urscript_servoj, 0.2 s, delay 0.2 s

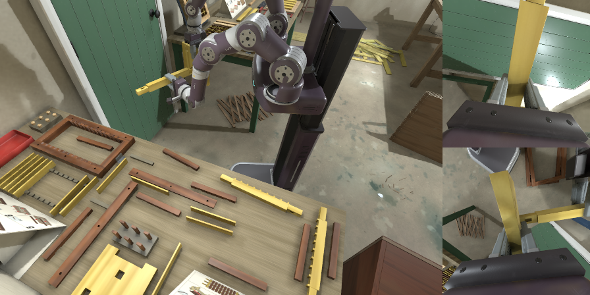R joints 6 19 26 101 1 34 38, 430 -228 267, 0 1 -100, 70 71 1, 22. L joints -22 58 51 59 -24 -79 -85, 559 -105 199, 71 -71 0, 0 -1 100, 35. Torso joints 832. Base. Camera 261 903 845, 2 -66 -75, -100 -4 2
servoj([0.1087, 0.3285, 0.4453, 1.7651, 0.0099, 0.6000, 0.6641]) # right
rq_move(194) # right
servoj([-0.3789, 1.0042, 0.8859, 1.0382, -0.4162, -1.3747, -1.4908]) # left
rq_move(160) # left
set_torso([0.832])
set_base([0.000, 0.000, 0.0000])

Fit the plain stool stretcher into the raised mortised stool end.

servoj([0.1087, 0.3262, 0.4448, 1.7665, 0.0098, 0.6008, 0.6641]) # right
rq_move(255) # right
servoj([-0.4056, 0.9984, 0.8961, 1.0455, -0.3889, -1.3845, -1.5015]) # left
rq_move(255) # left
set_base([0.000, 0.000, -0.0004])
